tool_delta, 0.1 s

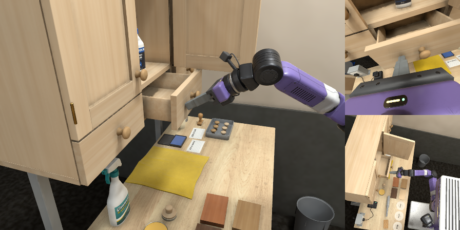R 48 346 785, -76 55 35, 42 0 91, 0. Camera 1722, -1 44 90, 100 2 0

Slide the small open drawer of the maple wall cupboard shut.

R521496530499500501501
